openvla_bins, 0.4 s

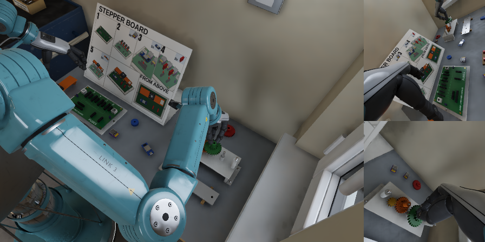R 97 55 775, -3 79 61, 69 -43 58, 0, tips 15 36 124, 20 41 122, 4 52 126. L -389 -174 835, -7 58 81, -95 22 -24, 96, tips 15 12 123, 21 -106 124, 4 -106 125. Base. Camera 786, 7 -58 -81

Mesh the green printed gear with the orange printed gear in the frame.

128 129 131 128 128 128 0 128 128 128 128 128 128 128 128 128 128 128 128 128 128 128 255 128 128 128 128 128 128 128 128 128 128 128 128
